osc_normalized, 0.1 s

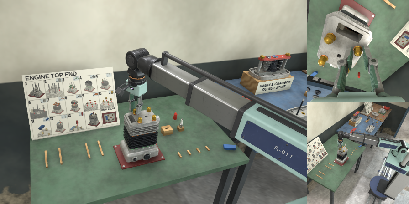R 750 298 228, 0 0 -100, 86 50 0, 22. Base. Camera -109 606 850, 77 -35 -54, -36 -93 8

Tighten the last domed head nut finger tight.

[0.000, 0.000, 0.000, 0.000, 0.000, 0.162, 0.85, 0.000, 0.000, 0.000]
